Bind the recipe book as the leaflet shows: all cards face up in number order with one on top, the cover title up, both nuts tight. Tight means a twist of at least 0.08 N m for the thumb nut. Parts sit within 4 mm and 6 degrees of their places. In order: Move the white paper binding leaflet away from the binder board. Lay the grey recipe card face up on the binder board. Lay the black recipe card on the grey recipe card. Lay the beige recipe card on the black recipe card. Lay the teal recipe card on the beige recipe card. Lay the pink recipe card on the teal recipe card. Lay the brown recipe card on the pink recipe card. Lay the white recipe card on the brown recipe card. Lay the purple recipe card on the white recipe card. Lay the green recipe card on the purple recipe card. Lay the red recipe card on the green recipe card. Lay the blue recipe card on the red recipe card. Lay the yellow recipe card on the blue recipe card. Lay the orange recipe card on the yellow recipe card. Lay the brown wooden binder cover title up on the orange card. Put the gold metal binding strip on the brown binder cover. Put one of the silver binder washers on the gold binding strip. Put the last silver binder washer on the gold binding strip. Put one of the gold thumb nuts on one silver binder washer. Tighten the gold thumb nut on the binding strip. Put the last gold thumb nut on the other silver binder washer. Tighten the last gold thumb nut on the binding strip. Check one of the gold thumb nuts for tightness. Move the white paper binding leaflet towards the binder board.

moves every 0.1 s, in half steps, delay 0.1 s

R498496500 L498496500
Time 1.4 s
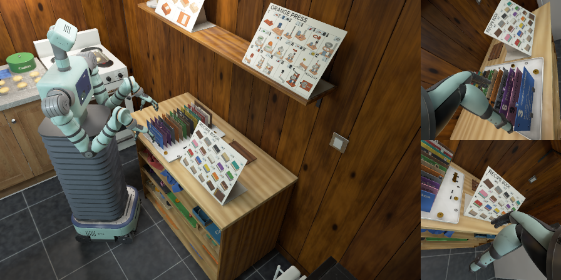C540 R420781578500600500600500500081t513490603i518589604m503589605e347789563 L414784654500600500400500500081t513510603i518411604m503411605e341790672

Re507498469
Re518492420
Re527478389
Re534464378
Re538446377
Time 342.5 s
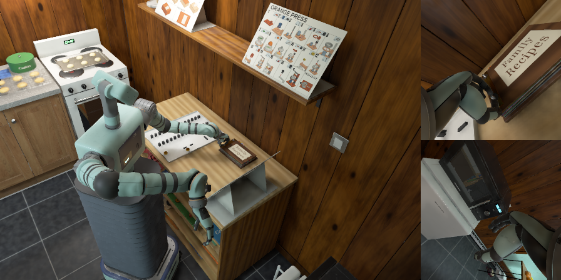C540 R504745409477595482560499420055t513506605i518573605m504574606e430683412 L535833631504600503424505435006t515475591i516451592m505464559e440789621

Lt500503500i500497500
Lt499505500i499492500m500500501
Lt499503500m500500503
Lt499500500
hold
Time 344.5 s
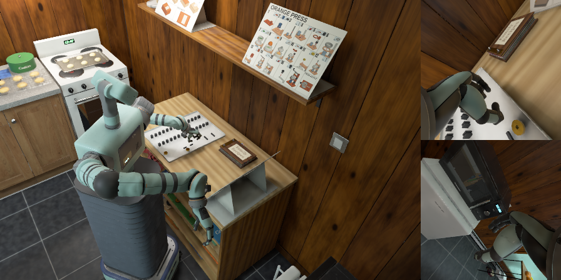C540 R503745409477595482560499420055t513506605i518573605m504574606e431683412 L484826629500600500413500450017t514481590i514440592m505464562e390776627

L462524486
L480516493
L493508498
L497502500
hold
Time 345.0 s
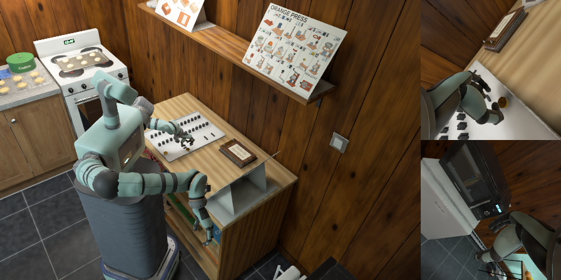C540 R503745409477596482560499420055t513506605i518573605m504574606e431683412 L476832626500600500413500450017t514481590i514440592m505464562e382775621

hold
L500498500
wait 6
Lt500502504i500497505m500500504
Lt500509511i501488512m499497519
Lt500520514i502478513m499479536
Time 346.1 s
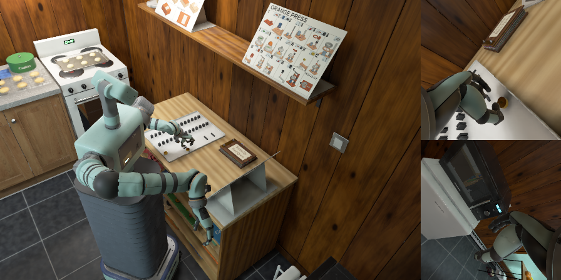C540 R503745409477596482560499420055t513506605i518573605m504574606e431683412 L476833626500600500413500450018t514482592i514438595m505464564e383775621

Lt500525510i504475507m500459537
Lt500521504i505486502m501450525
Lt499511499i505492499m501467509
Lt499505499m501480501
hold
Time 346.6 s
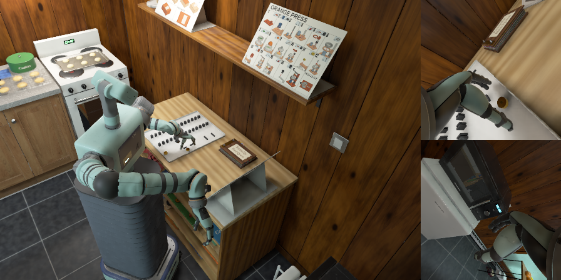C540 R503745409477596482560499420055t513506605i518573605m504574606e431683412 L476833626500600500413500450081t514509604i519412605m505416606e383775621

L497498500t499497501i500503501m500503500
L497508500t500491501i500508501m500511500
L497516502t500485501i500512501
L498510501m500511500
Lt500490500m500512500
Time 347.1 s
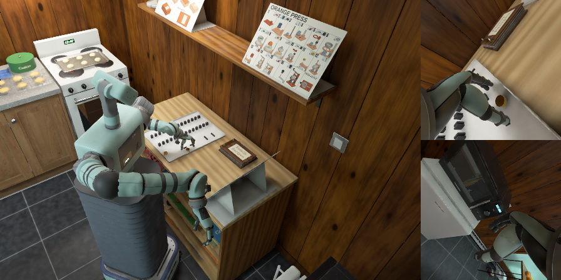C540 R503745409477596482560499420055t513506605i518573605m504574606e431683412 L475835626500600500414500450065t513499605i520422607m505421605e383776621

L497498500t500490500i500505499m500512500
L497498500t500489500i500508500m500512500
L497502500t500495500i500509500m500505500
L500506500t500497500i500509500m500504500
L500512500t500497500i500504500
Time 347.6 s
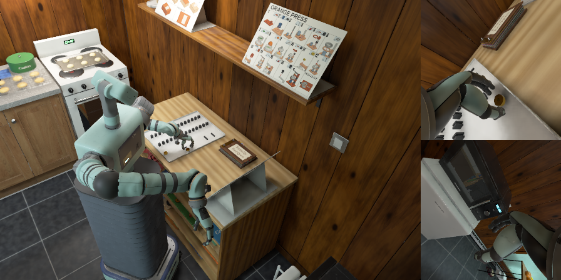C540 R503745409477596482560499420055t513506605i518573605m504574606e431683412 L475836626500600500414500450040t513486605i520432606m505436606e383776620

L499518498t500500499i500501499
L497516500t500495499i500503499m500503499
L498508501t500499500m500501500
L500502500t500497500m500502500
Lt499500500i500501500m500499500
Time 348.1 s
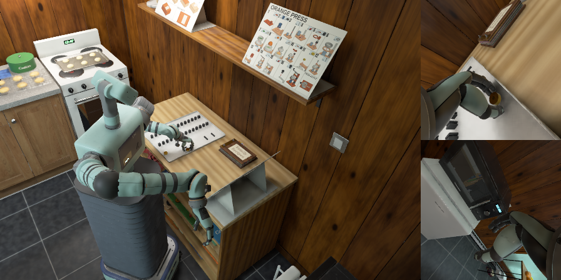C540 R503745409477596482560499420055t513506605i518573605m504574606e431683412 L475840626500600500413500450033t513483604i520438605m505439605e383778619

hold
Lt500498500i500502500m500503500
Lt500496500i500504500m500505500
hold
Lt500496500i500504500m500505500
Lt500496500i500504500m500505500
Lt500496500i500504500m500505500
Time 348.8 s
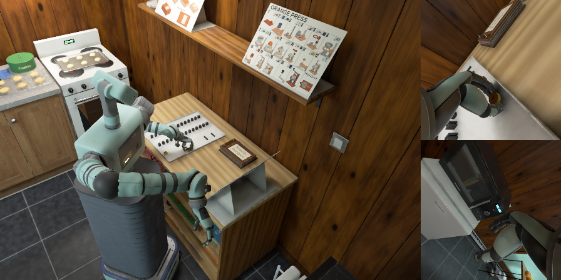C540 R503745409477596482560499420055t513506605i518573605m504574606e431683412 L475840626500600500414500450024t513479604i520442605m505443605e383778619

Lt500498500i500504500m500501500
Lt500501500i500504500
Lt500498499i500499500m500502499
L497492500t500494499i500501500m500504499
L497484500t501489497i499502499m500506498
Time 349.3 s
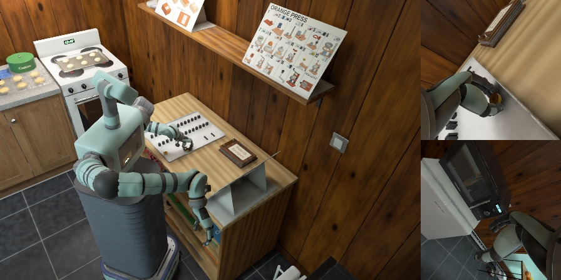C540 R503745409477596482560499420055t513506605i518573605m504574606e431683412 L475840626500600500413500450021t513479605i520446605m505446606e383778619

L498476501i499504499
L500470500i499505499
L500474500t500491498
L500480500m500506498
hold
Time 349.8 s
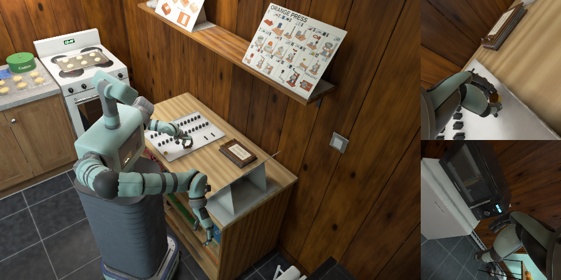C540 R503745409477596482560499420055t513506605i518573605m504574606e431683412 L475835626500600500414500450018t513476604i520445605m505447605e383776620

L497494500
Lt501490498
hold
Lt501489497i500505498
Lt500489497
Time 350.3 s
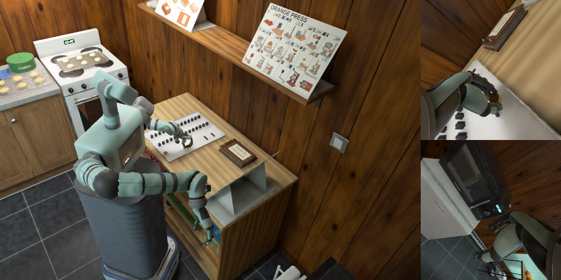C540 R503745409477596482560499420055t513506605i518573605m504574606e431683412 L475834626500600500413500450018t513477604i520446605m506447605e382776621

hold
hold
hold
L505494504
L512490506
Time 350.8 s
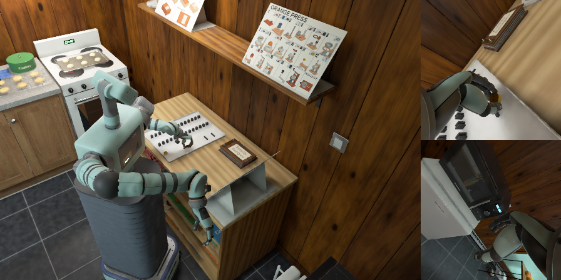C540 R503745409477596482560499420055t513506605i518573605m504574606e431683412 L475834626500600500413500450017t513476604i520446605m506447606e382776621

L522484509
L530480513
L541476517
L549472521502498499500
L555470523502494499500e556506528
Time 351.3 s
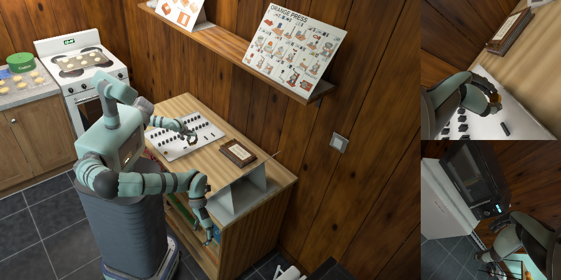C540 R503745409477596482560499420055t513506605i518573605m504574606e431683412 L484829630500600500414500450017t513476604i520446605m506447606e389776625

L561470524500490500500
L561474521500486500500
L559478518502482499500
L557482515502478499500
L555486513502476499500
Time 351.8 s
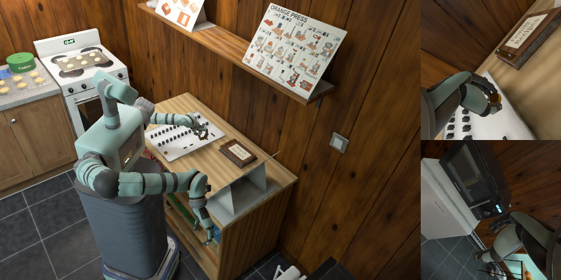C540 R504745409477595481560499420055t513506605i518573605m504574606e431683412 L501823636500600500421500439017t512476604i520446605m506447606e406781630

L554490512502474499500t502490498
L553492510500470500500
L553492510500470500500
L553490510502470499500
L553490510502470499500
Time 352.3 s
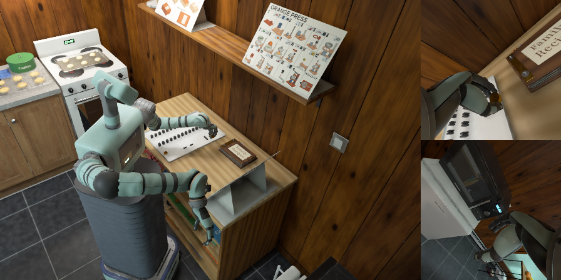C540 R504745409477595481560499420055t513506605i518573605m504574606e431683412 L517822639500600499440499420017t513477605i520446605m506447605e426788625

L551492511502470499500
L550492510502472499500e575500476
L552492508502472499500e576494477
L553492510502470499500e578490473
L553492510502470499500e578484473
